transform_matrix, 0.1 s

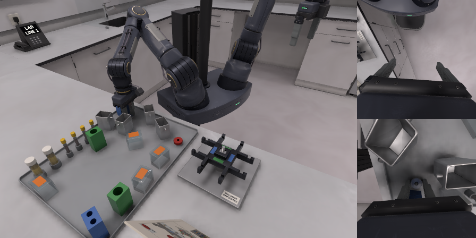R -17 -442 924, 0 0 -100, 45 -89 0, 33. L 354 125 1226, 0 0 -100, 0 100 0, 110. Base. Camera 706 -691 1471, -64 46 -62, 60 80 -2
right matrix: 0.895 0.447 0.001 -0.017 0.447 -0.895 -0.002 -0.442 0.000 0.003 -1.000 0.924; gripper: 0.033
left matrix: -1.000 0.000 -0.001 0.354 0.000 1.000 0.001 0.125 0.001 0.001 -1.000 1.226; gripper: 0.110
base: 0.000 0.000 0.000

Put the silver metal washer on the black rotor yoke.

right matrix: 0.895 0.447 0.001 -0.018 0.447 -0.895 -0.004 -0.442 -0.001 0.004 -1.000 0.924; gripper: 0.027
left matrix: -1.000 0.000 -0.001 0.354 0.000 1.000 0.000 0.125 0.001 0.000 -1.000 1.226
